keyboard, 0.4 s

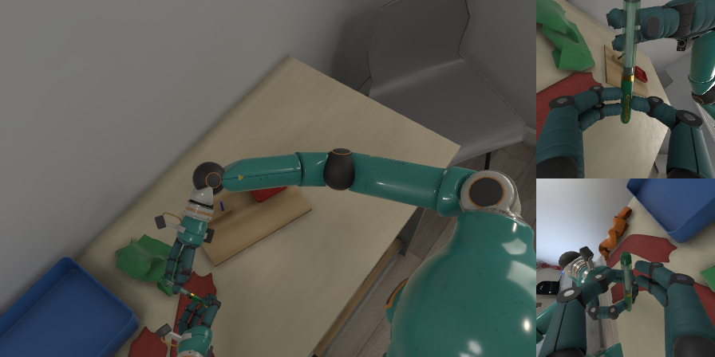R -239 1066 423, -33 49 -81, -37 72 59, 26, tips 0 -22 146, 12 21 147, -12 21 147. L -186 1120 404, 5 34 94, 67 -71 22, 7, tips 0 13 128, 12 -11 130, -12 -11 130. Base. Camera 2010, -3 84 54, 100 4 0

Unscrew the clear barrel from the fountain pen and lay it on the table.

R> d21 r16 w2 i15 e2 j2 x1 L> i1 e7 j18 x7
